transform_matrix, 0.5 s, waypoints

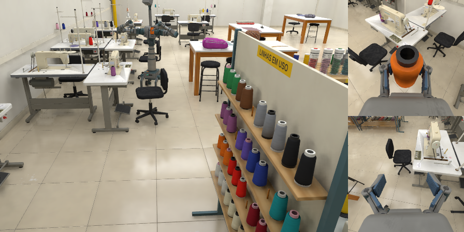R 481 -170 464, 78 45 -43, 50 -87 -1, 96. L 479 169 463, 78 -46 -43, -51 -86 0, 51. Base. Camera 4960 1721 1119, -88 -22 -43, -25 97 1
right matrix: 0.376 0.495 0.783 0.481 0.208 -0.869 0.450 -0.170 0.903 -0.006 -0.430 0.464; gripper: 0.096
left matrix: 0.368 -0.508 0.779 0.479 -0.216 -0.861 -0.460 0.169 0.904 0.001 -0.427 0.463; gripper: 0.051
base: 0.000 0.000 0.000

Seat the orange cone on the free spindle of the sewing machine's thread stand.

right matrix: 0.374 0.493 0.786 0.482 0.208 -0.870 0.447 -0.172 0.904 -0.004 -0.428 0.464
left gripper: 0.041
base: 0.104 -0.071 0.001
